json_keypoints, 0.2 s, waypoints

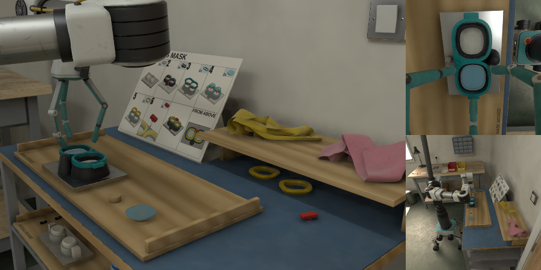R 449 2 92, 0 0 -100, -86 51 0, 69, tips 0 -41 200, 36 21 200, -35 21 200. Base. Camera 89 -921 380, 60 75 -28, 78 -63 1
{"arm": {"points": [449.6, 2.1, 212.3, 487.5, -20.6, 92.1, 410.6, 25.1, 92.5], "thumb": [0.0, -41.1, 199.8], "index": [35.8, 20.6, 199.7], "middle": [-35.5, 20.5, 199.8]}, "base": [0.0, 0.0, 0.000]}

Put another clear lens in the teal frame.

{"arm": {"points": [449.4, -33.8, 220.3, 487.1, -55.9, 100.1, 410.5, -11.4, 100.5], "thumb": [0.0, -40.2, 199.8], "index": [36.2, 20.9, 199.8], "middle": [-35.4, 20.5, 199.9]}, "base": [0.1, 0.1, 0.000]}
